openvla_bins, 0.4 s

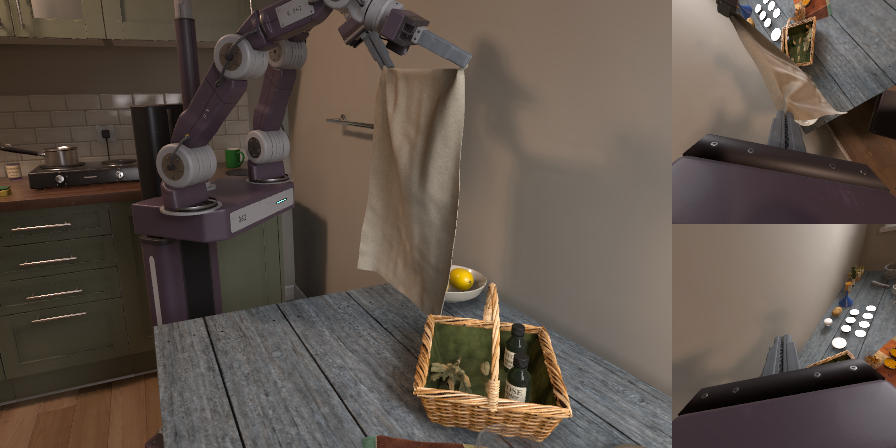R 227 -297 843, 83 54 -17, -41 35 -84, 3. L 119 -372 1102, 44 88 -15, -73 45 51, 2. Camera 1297, -1 -96 -27

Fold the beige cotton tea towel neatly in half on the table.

88 180 120 144 117 164 11 89 180 120 144 121 159 0
